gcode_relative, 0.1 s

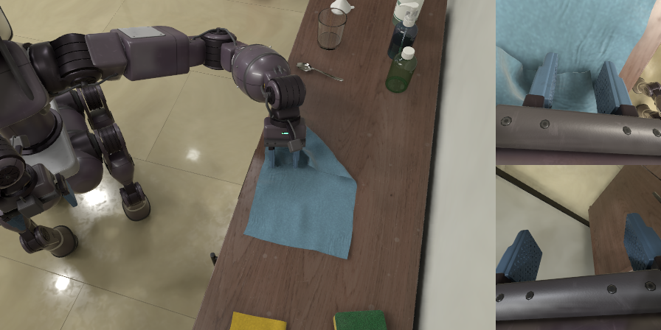R 587 75 956, 0 0 -100, 0 100 0, 94. L 655 583 828, 39 -24 -89, -49 -87 1, 44. Camera 1108 295 1691, -48 20 -85, 47 88 -5

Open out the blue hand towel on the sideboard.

T2 G91 G1 X0.3 Y-0.1 Z-1.0
